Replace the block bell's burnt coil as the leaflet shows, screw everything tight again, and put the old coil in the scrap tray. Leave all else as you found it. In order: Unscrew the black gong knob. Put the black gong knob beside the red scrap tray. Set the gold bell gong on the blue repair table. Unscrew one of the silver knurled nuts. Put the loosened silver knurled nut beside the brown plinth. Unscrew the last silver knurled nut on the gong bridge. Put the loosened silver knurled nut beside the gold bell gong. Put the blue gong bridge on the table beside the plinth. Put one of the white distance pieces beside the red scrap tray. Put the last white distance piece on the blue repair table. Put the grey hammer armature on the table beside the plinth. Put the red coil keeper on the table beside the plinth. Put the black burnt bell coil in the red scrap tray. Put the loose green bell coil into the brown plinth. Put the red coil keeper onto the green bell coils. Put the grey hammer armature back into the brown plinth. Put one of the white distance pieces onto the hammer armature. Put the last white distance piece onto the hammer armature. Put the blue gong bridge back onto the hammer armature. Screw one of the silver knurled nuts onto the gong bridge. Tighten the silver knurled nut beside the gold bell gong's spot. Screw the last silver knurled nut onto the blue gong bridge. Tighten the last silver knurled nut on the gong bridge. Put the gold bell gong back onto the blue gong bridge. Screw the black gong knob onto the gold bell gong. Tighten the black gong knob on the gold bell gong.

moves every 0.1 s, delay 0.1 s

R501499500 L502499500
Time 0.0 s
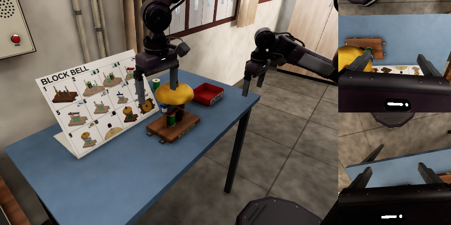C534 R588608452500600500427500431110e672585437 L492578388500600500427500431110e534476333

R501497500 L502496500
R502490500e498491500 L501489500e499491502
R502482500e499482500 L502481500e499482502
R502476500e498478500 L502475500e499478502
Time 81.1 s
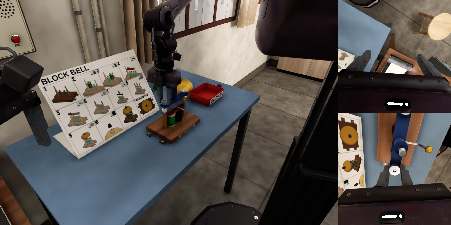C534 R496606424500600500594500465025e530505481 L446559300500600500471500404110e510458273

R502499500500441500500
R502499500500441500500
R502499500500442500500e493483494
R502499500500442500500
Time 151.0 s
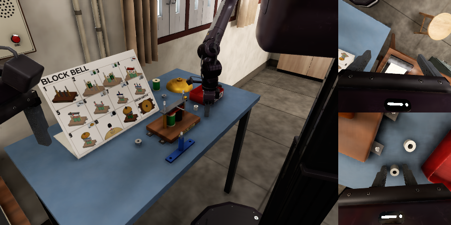C534 R543639456500600500514500599037e568514501 L446559300500600500471500404110e509456273

R499467500500496501500
R498464499500493500500
R493457496500490499500
R487452493500488500500
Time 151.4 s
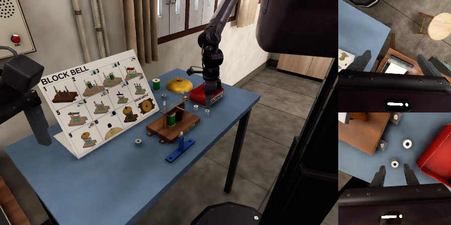C534 R543626456500600500508500600043e574507505 L446559300500600500471500404110e509456273

R483452489500486500500
R479454485500486499500
R474458482500486499500
R470461479500487500500
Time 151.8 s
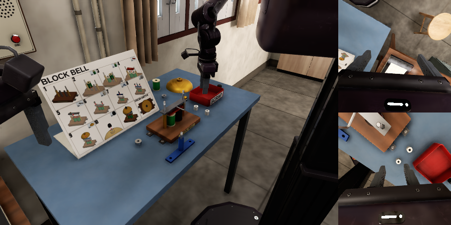C534 R535605451500600500488500599043e572500505 L446559300500600500471500404110e509456274

R468464478500487500500
R466467479500487499500e456482486
R465470478500485499500e454476482
R465475478501483500500e458482479
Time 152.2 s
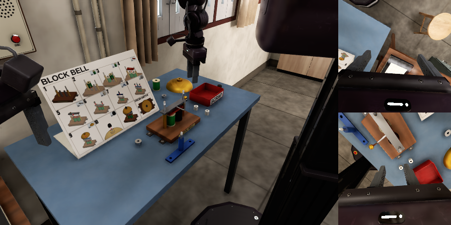C534 R521589442500600499468501595043e556494501 L446559300500600500471500404110e509456274

R467491479500482500500
R472510483500481500500
R480529489500481501500
R488543494499482501500
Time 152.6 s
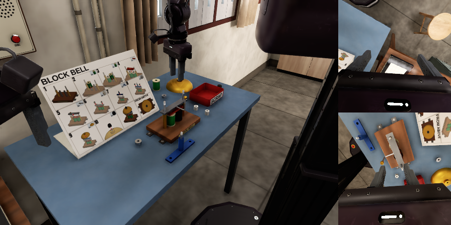C534 R506585433501600500444500583043e540491492 L446559300500600500471500404110e509456273

R496549498499485500500
R501547500500488501500
R503538501500493501500
R503526501500497501500
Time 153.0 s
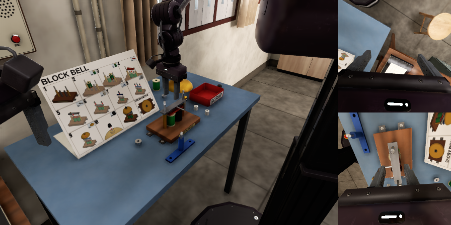C534 R502605431501600500426500567043e535500487 L446559300500600500471500404110e509456273

R502513501
hold
hold
hold
